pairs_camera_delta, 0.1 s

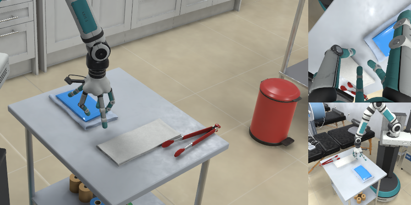R -212 26 1856, -10 82 56, 77 -29 57, 45, tips 0 -30 146, 112 -36 130, 18 24 147, -18 25 146, -112 -37 129. Camera 1179, 9 -83 -55

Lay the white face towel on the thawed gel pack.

position x=+31 y=+29 z=-29 rotation rx=-0.4 ry=-0.2 rz=-0.7 grip=+1 thumb thumb_x=+0 thumb_y=+0 thumb_z=+0 index index_x=+2 index_y=-1 index_z=-2 middle middle_x=+0 middle_y=+0 middle_z=+0 ring ring_x=+0 ring_y=+0 ring_z=+0 little little_x=+0 little_y=+0 little_z=+0
